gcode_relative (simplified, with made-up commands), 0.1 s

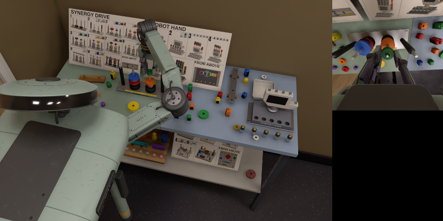R 723 -81 151, 0 1 -100, -7 -100 -1, 30. Base. Camera -271 -419 1175, 60 15 -79, 25 -97 0

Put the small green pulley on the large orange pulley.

G91 G1 X0.1 Y0.0 Z-13.3 A0.0 B0.0 C0.0 S0.4
